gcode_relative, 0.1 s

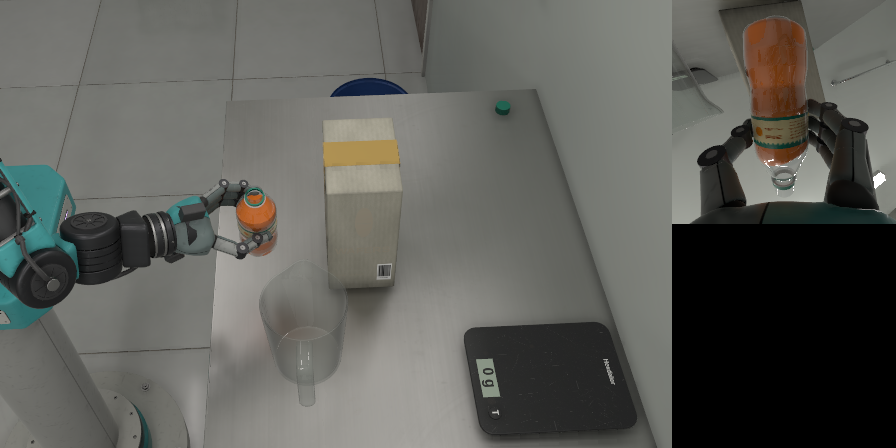R 510 -100 176, 88 41 -26, -35 90 25, 48, tips 0 -35 121, 19 27 123, 0 28 123, -19 27 123. Camera 600 -778 976, 3 63 -77, 100 -5 -1

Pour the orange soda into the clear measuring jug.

G91 G1 X3.4 Y-4.3 Z2.5 A5.5 B2.6 C-1.4 S33.2
